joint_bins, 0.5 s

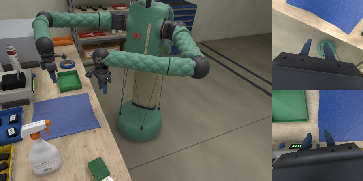R joints 95 53 -91 100 -87 92 -99, 803 -314 297, -1 0 -100, 56 83 0, 42. L joints 90 27 -87 102 -90 93 -139, 748 -19 279, 0 0 -100, -56 -83 0, 42. Torso joints 664. Camera 1481 423 913, -76 -25 -60, -36 93 6

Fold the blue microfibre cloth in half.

120 118 122 93 122 117 137 88 124 88 124 109 122 123 114 88 129
